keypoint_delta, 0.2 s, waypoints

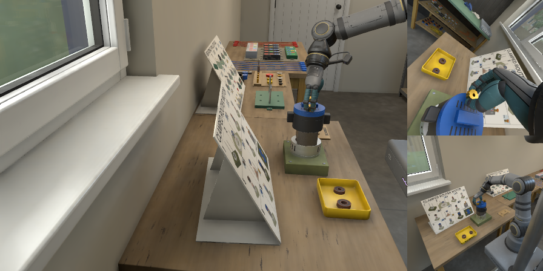R 309 372 1041, 1 100 0, -50 1 -86, 17, tips 11 23 104, 18 52 105, 3 54 105. Base. Camera 575, 0 40 91, 100 1 0

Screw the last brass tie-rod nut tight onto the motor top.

R499499500502501476499500522t504519494i499487495m500494498 B500500500
